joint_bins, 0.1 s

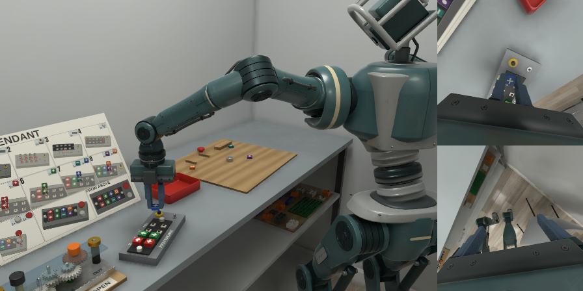R joints 74 52 -55 125 95 -114 71, 358 -212 205, 0 0 -100, 0 -100 0, 110. L joints 63 134 -103 84 -64 61 -72, -8 700 74, 0 -1 -100, -23 -97 1, 20. Torso joints 379. Base. Camera -919 695 549, 93 -17 -33, -18 -98 0

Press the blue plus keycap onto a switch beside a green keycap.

128 128 128 128 128 128 128 255 133 129 123 118 129 131 107 1 128 128 128 128
